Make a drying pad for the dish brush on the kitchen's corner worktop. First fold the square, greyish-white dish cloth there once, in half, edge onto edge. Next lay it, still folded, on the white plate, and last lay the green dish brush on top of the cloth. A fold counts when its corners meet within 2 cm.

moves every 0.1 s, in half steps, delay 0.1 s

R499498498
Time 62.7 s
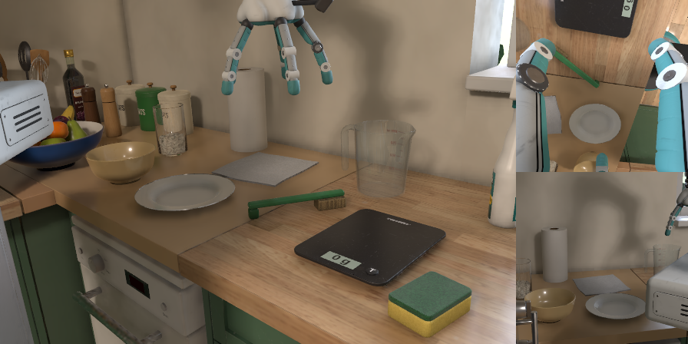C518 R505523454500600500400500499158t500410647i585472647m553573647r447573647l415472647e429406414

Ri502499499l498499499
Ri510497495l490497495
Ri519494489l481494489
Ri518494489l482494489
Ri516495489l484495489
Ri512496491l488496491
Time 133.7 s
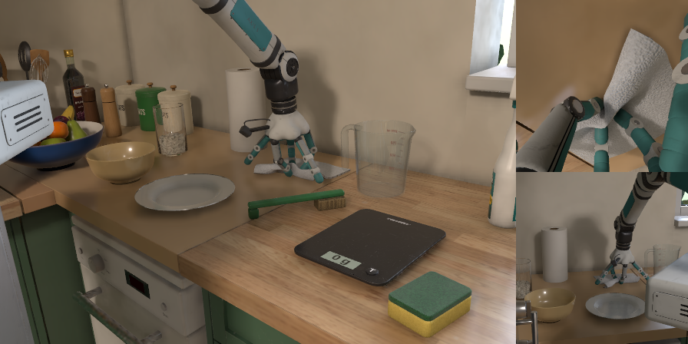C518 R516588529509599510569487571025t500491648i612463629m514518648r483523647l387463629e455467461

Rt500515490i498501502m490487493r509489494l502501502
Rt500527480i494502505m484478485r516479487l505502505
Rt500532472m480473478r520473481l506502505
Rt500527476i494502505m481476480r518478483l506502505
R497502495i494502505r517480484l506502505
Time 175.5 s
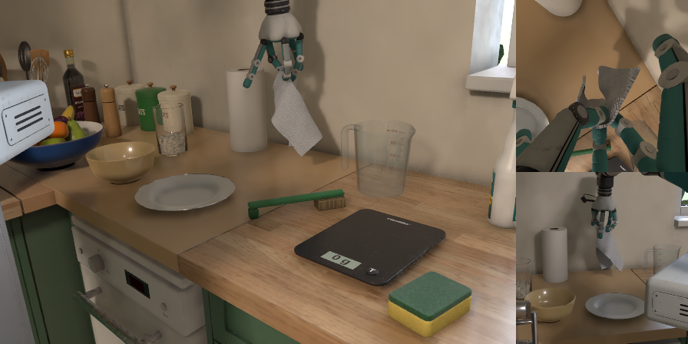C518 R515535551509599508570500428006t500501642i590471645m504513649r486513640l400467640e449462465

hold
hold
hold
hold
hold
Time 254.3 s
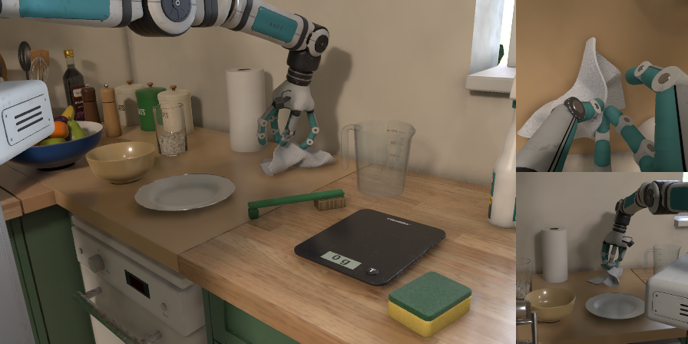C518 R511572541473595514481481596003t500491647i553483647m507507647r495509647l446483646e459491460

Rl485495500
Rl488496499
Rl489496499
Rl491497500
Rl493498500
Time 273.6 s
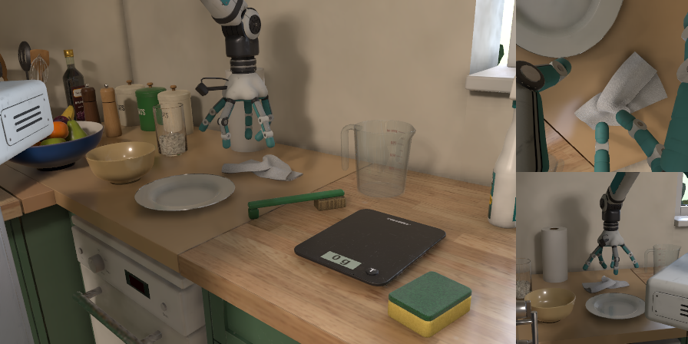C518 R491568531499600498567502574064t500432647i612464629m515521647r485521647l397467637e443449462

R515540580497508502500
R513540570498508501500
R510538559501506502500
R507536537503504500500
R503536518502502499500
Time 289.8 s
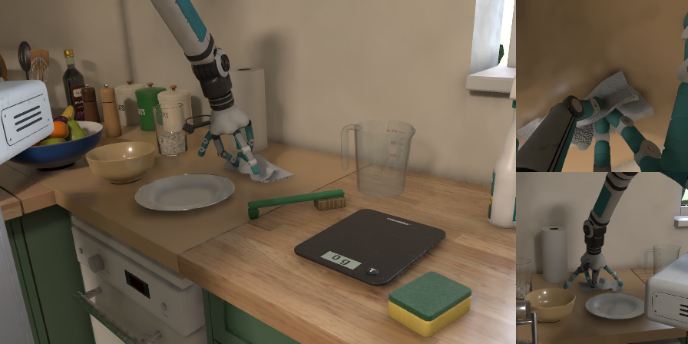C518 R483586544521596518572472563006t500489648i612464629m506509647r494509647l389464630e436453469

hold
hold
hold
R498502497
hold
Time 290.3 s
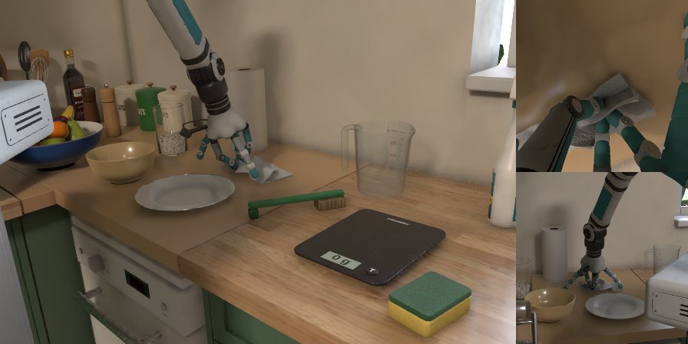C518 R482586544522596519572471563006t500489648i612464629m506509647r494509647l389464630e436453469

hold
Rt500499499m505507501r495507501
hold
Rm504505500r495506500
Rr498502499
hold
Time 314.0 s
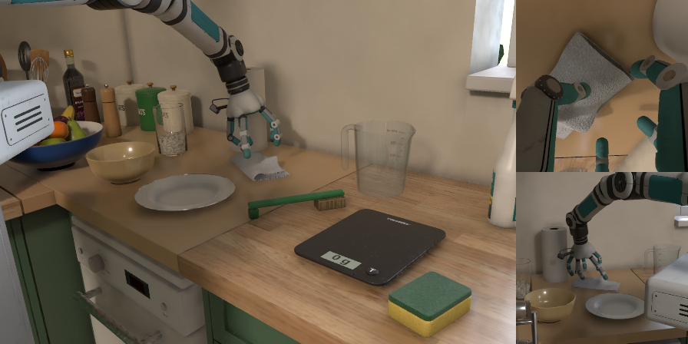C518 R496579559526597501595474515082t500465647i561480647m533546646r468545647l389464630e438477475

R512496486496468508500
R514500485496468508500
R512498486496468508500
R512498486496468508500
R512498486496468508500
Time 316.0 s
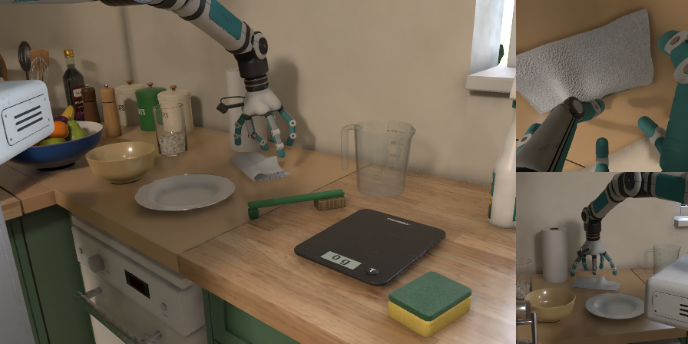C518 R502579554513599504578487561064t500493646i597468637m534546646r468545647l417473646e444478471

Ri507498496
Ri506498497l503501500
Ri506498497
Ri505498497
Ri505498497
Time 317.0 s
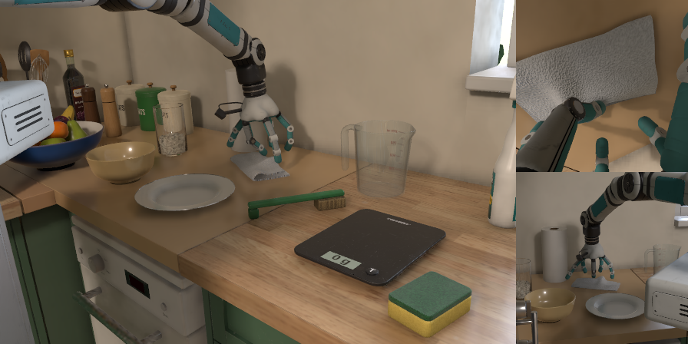C518 R500584554513599503578488561063t500494645i611464630m534546646r468545646l422475647e443481472

R496514498
R498512497
R498510497
hold
hold
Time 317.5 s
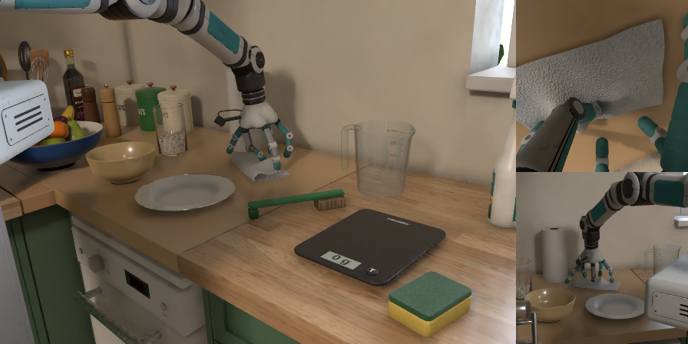C518 R500587554513599503578488561063t500494645i611464629m534546646r468545646l422475647e443483472

hold
R499502498
hold
R499502498
hold
hold
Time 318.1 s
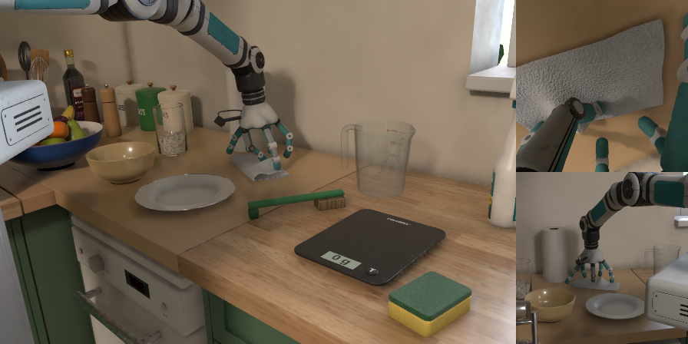C518 R500588554513599503578488561063t500494645i611464629m534546646r468545646l422475646e443484472

hold
Rl494498500
hold
Rl494498499
R499502496l493497498
Rl493497498
Rl494498498
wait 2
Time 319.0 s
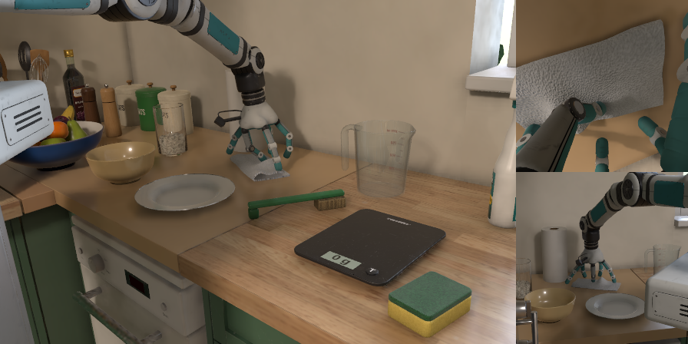C518 R500588554513599503578488561063t500495645i611464629m534546646r468545646l410471644e443484472

hold
R499490498
R499482498
R499484496
hold
hold
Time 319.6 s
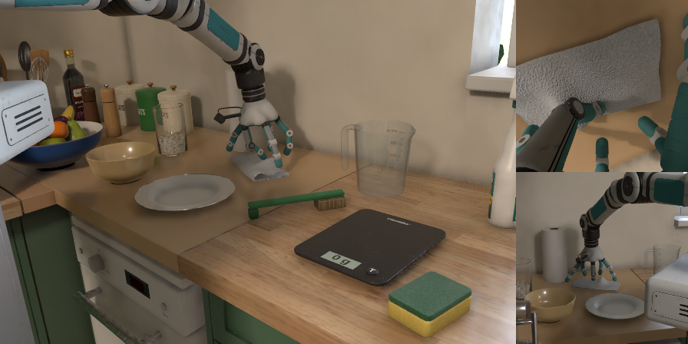C518 R500585554513599503578488561063t500494645i612464629m534546646r468545646l410471644e443481472

hold
Rl507502502
Rl508502502
Rl508502502
Rl507502501
Rl507503501
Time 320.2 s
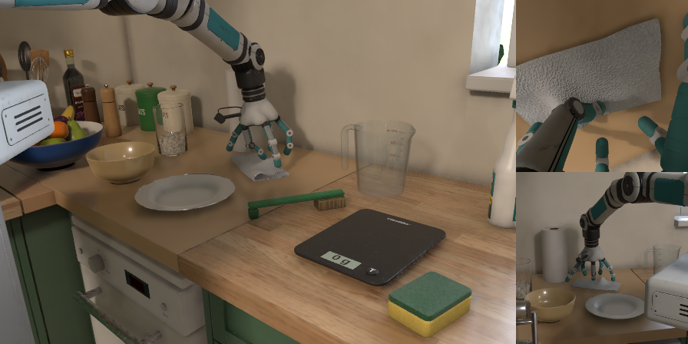C518 R500585554513599503578488561063t500494645i612464629m534546646r468545646l419473646e443481472

Rl507503501
Rl507503500
Rl507502500
Rl506502500
Rl504501500
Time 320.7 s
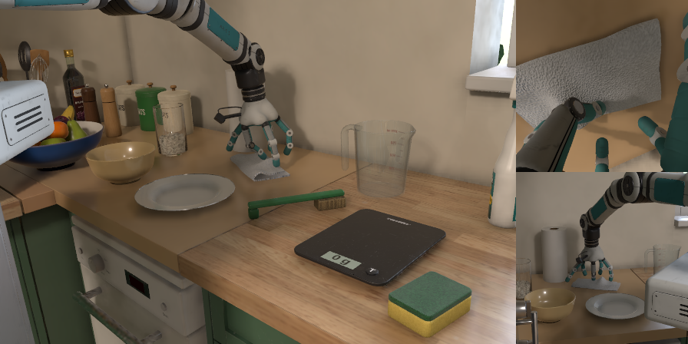C518 R500585554513599503578488561063t500494645i612464629m534546646r468545646l431478647e443481472

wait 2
R499502498
R499508498
R498512497
R498510497503500500500
hold
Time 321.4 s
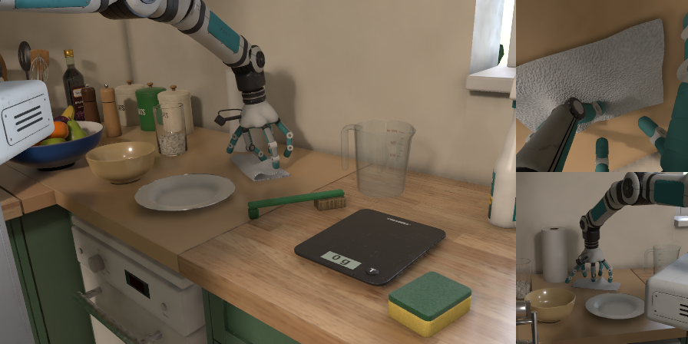C518 R500587554513599503578488561063t500494645i612464629m534546646r468545646l432478647e444483472

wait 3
Rl494497500
Rl495498501
Rl495498501
Rl494498500
Rl493497500
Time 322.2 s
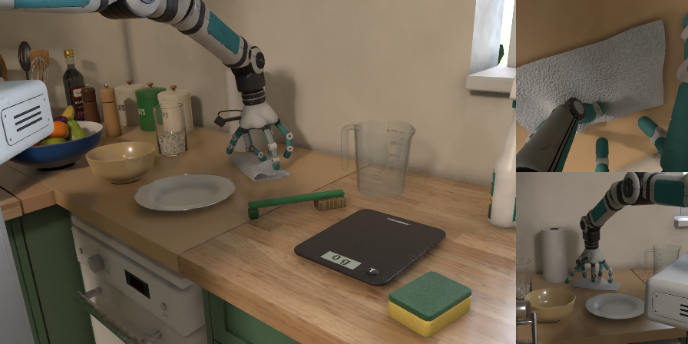C518 R500587554513599504578487561063t500495645i612464629m534546646r468545646l429478648e444483472

Rl492497499
Rl492497499
Rl492497499
Rl492497499
Rl492497498
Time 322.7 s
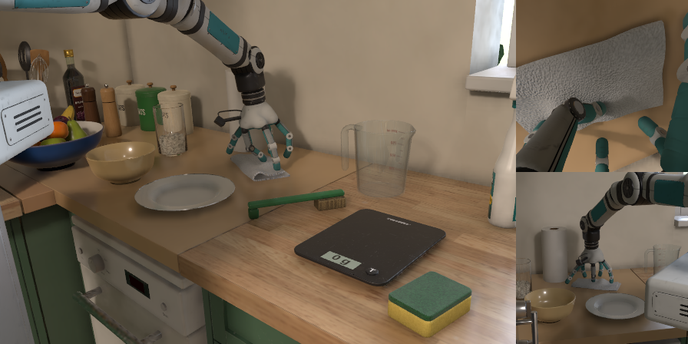C518 R500587554513599503578487561063t500495645i612464629m534546646r468545646l423476648e444483472

Rl492497498
Rl492497498
Rl493497498
hold
R500500497
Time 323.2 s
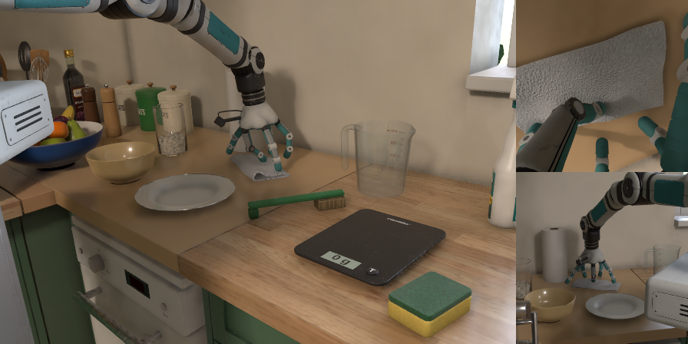C518 R500588554513599504578487561063t500495645i612464629m534546646r468545646l414473646e444483472

R500490497
R498476497
R491464491500496500500
R482462486499490498500
R468470479497484500500
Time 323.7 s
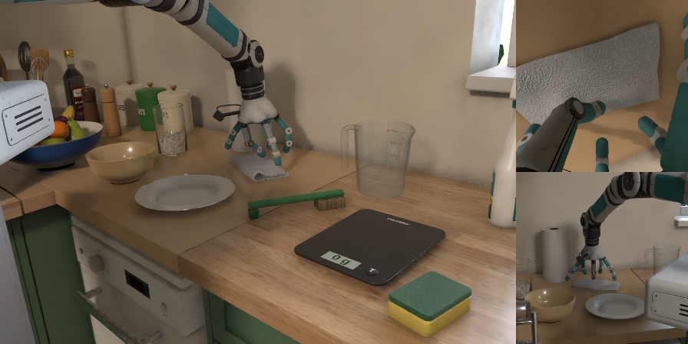C518 R499582553513599504576487563063t500494645i612464629m534546646r468545646l412472646e443474472

R456482470497478500500
R451488466497476500500
R452488468497476500500
R460488472497480500500
R472492478497484500500
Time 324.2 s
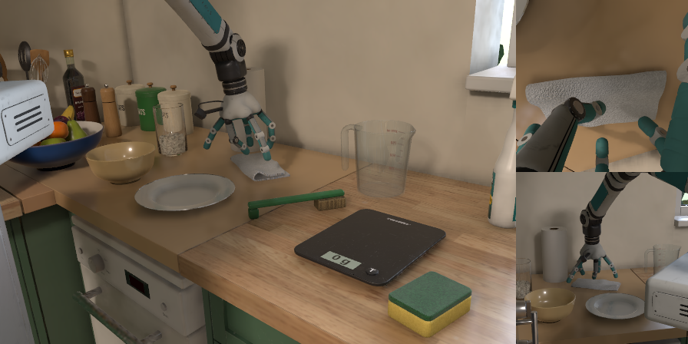C518 R488579546513599504563488577063t500494645i612464629m534546646r468545646l412472646e439460470

R484496487498492501500
hold
hold
hold
Rt500490501m507510500r506491500l493497496
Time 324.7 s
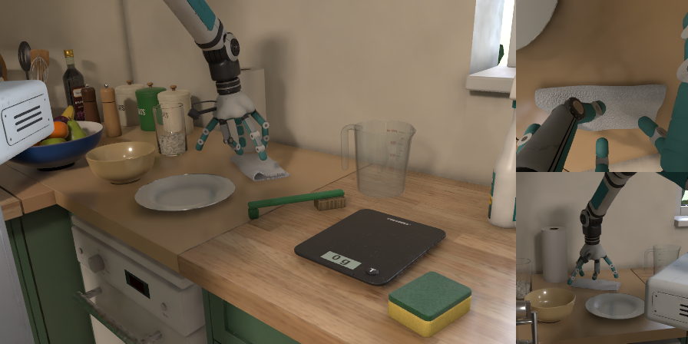C518 R485578544513599504559489580063t500494645i612464629m534546646r468545646l412472646e438456469

Rt500488501r507490501l485495491
Rt500490501m512516498r507490501l484495490
Rm512516496r507490500l485495490
Rm512516495r507490499l488496490
Rm512516494
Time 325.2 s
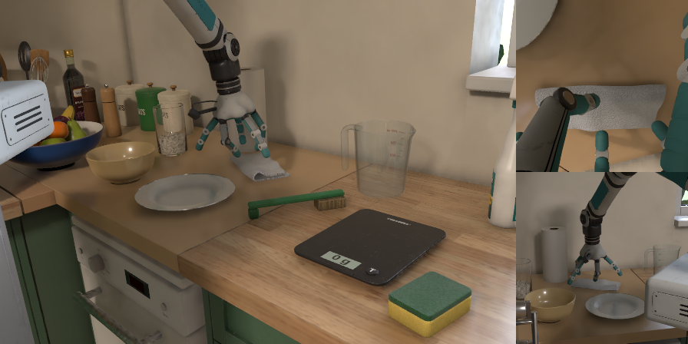C518 R485578544513599504559489580077t500482646i612464629m549567644r477531647l393465633e438456469

Rm510515493
Rm508512494
Rm506509495r501499500
Rm505506497
Rm504505498
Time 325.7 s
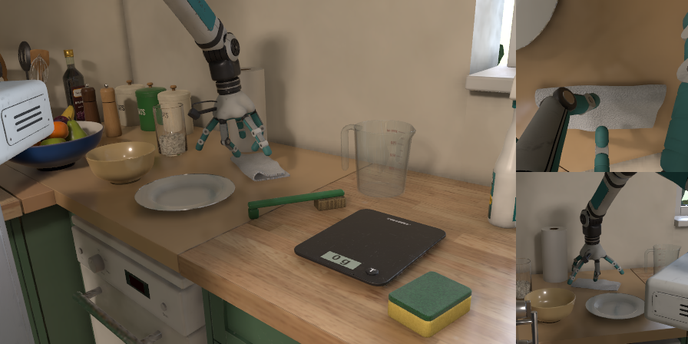C518 R485578544513599504559489580087t500482646i612464629m561584636r481527646l389464630e438456469

Rm504505497
Rt500509500m504505497
Rt500519494m504505497
Rt500519493m503505497
Rm503505497
Rm502503497
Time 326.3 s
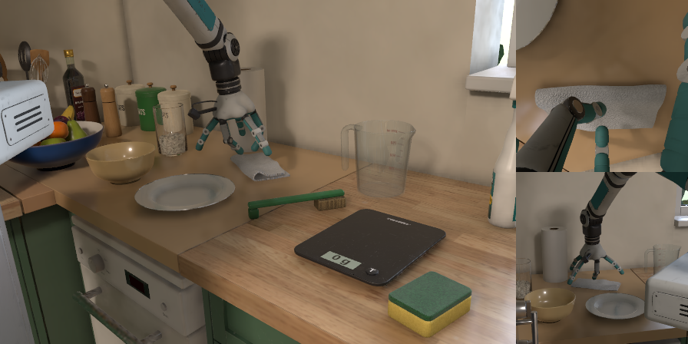C518 R485578544513599504559489580082t500500641i612464629m567592631r481526646l389464630e438456469

hold
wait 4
Rt500513487
hold
hold
hold
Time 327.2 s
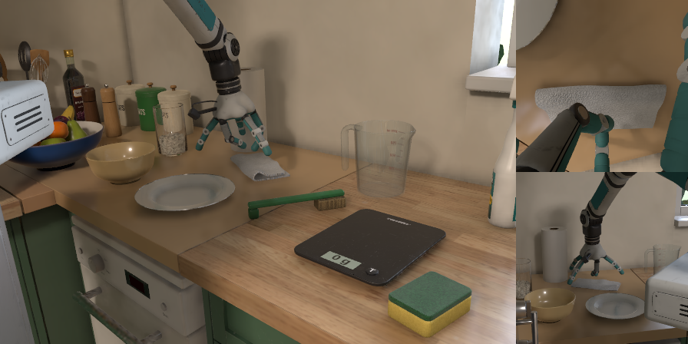C518 R485578544513599504559489580091t500514629i612464629m567593631r481526646l389464630e438456469

hold
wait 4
Rt500480518
Rt500479514
Rt500480511
Rt500483505
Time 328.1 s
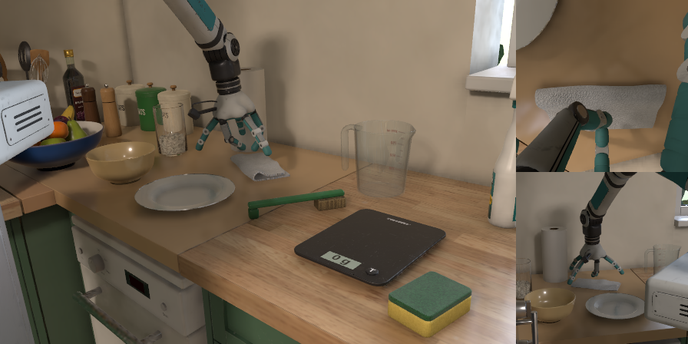C518 R485578544513599504559489580083t500498641i612464629m567593631r481526646l389464630e438456469

Rt500482505
Rt500486504
hold
hold
hold
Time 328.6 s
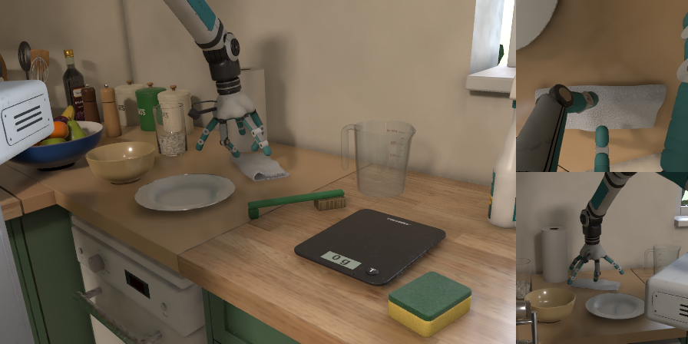C518 R485578544513599504559489580097t500478646i612464629m567593631r481526646l389464630e438456469

R499510498
R496524498
R495532496
R496532498
R498526497
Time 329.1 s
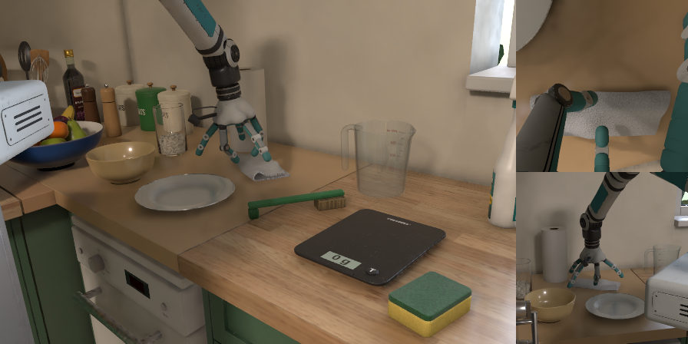C518 R485584544513599504559489580097t500478646i612464629m567593631r481526646l389464630e438460470

R499518498
R499514498
R499510498
R498506497
hold
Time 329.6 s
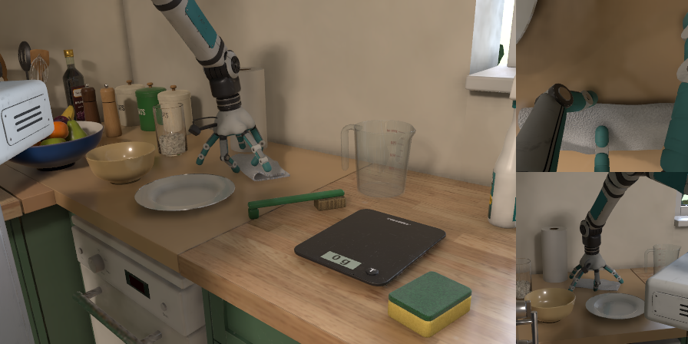C518 R485588544513599504559489580097t500478646i612464629m567593631r481526646l389464630e438462471

Rt500499501
R499502498t500498502
Rt500508501
Rt500517497
Rt500516497
Rt500516496
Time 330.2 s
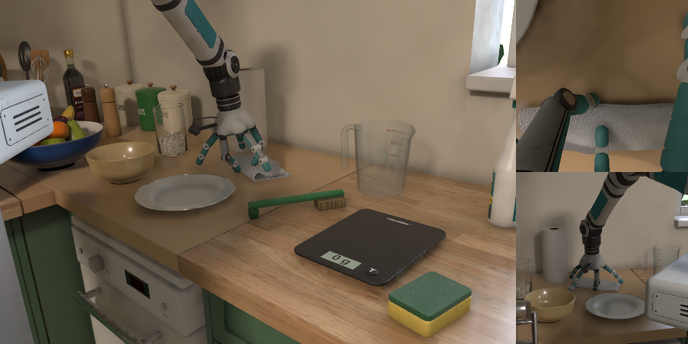C518 R485589544513599504559489580089t500489646i612464629m567593631r481526646l389464630e438463471

Rt500518490
Rt500512492
Rt500505494
Rt500499499
hold
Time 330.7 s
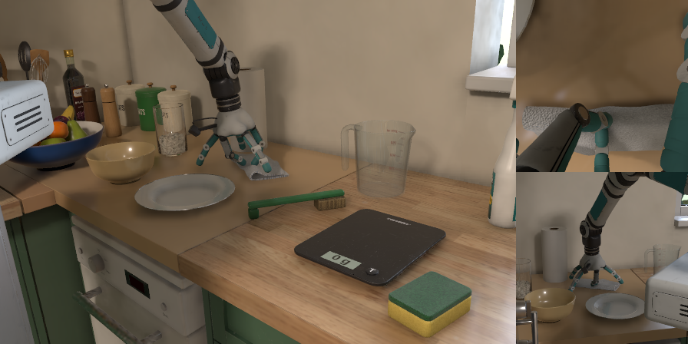C518 R485589544513599504559489580087t500507636i612464629m567593631r480526646l389464630e438462471

hold
R498488497500500500500
R498476497502504499500
R499476498504514499500
R497482500509524499500
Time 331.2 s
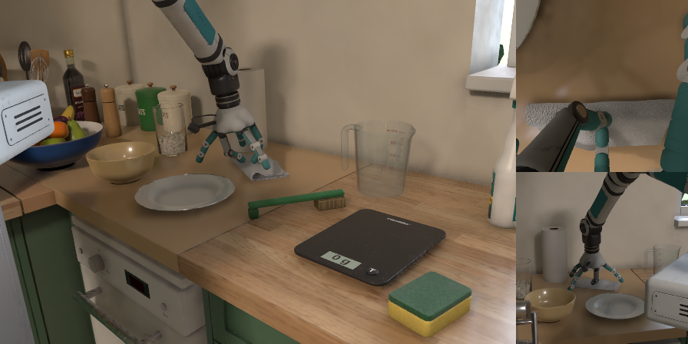C518 R485585544514599505562487577086t500506637i612464629m567593631r481526646l389464630e438459470

R496492498510530497500
R496492501510532497500
R494496499510532497500
R496496498510530497500
R496496498508526497500
